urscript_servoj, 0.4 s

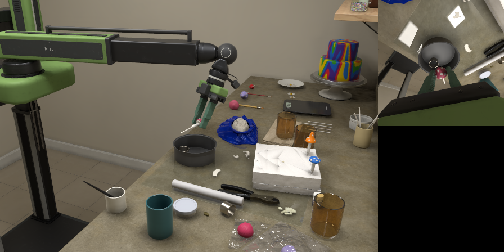R joints -12 287 -20 -108 -50, 781 75 134, -22 -38 -90, 86 -50 0, 33. Torso joints 773. Camera 1236 -1020 638, -38 84 -40, 91 41 0
servoj([-0.2164, 0.287, -0.3490, -1.8764, -0.8802])
rq_move(178)
set_torso([0.773])

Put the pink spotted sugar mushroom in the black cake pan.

servoj([-0.2124, 0.284, -0.3356, -1.8648, -0.8799])
rq_move(192)
set_torso([0.726])
